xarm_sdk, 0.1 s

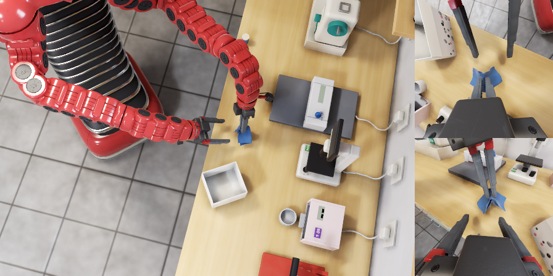R 645 279 46, 25 77 -59, 95 -30 0, 70. L 676 340 71, 27 -17 -95, -92 23 -31, 7. Camera 1081 -94 1657, -26 18 -95, 52 86 2
right.set_servo_cartesian([645.0, 278.6, 46.0, 179.9, -53.9, 72.3])
right.set_gripper_position(744)
left.set_servo_cartesian([676.4, 340.2, 71.3, -162.0, -5.4, -105.6])
left.set_gripper_position(69)

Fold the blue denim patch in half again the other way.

right.set_servo_cartesian([645.3, 279.5, 45.4, 180.0, -53.9, 72.4])
left.set_servo_cartesian([686.5, 338.3, 73.2, -153.2, -8.7, -104.9])
left.set_gripper_position(71)
